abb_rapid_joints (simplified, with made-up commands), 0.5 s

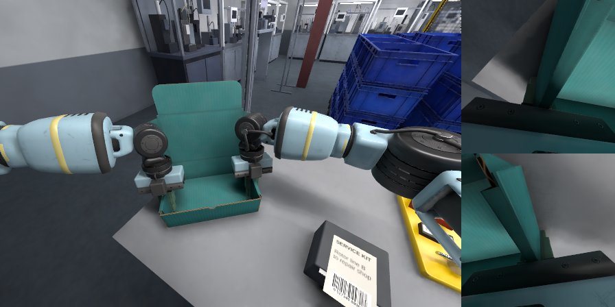R joints 122 16 -96 79 -76 94 -128, 510 -67 21, -28 -6 -96, 19 -98 0, 9. L joints 133 39 -110 103 110 -80 69, 457 178 20, -27 -5 -96, 17 -99 0, 9. Torso joints 325. Base. Head 0 41. Camera 221 0 433, 75 0 -66, 0 -100 0
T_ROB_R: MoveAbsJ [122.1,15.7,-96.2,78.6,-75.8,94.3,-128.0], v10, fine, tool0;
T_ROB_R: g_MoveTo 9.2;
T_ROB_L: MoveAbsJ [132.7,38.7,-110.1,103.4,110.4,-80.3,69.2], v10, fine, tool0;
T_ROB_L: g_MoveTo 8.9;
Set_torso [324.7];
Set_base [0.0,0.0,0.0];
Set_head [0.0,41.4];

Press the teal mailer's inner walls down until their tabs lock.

T_ROB_R: MoveAbsJ [121.1,14.0,-98.0,74.3,-73.0,95.0,-130.4], v40, fine, tool0;
T_ROB_R: g_MoveTo 8.6;
T_ROB_L: MoveAbsJ [129.7,37.4,-110.2,98.8,113.5,-81.4,65.7], v40, fine, tool0;
Set_torso [322.6];
Set_base [0.0,-0.1,0.0];
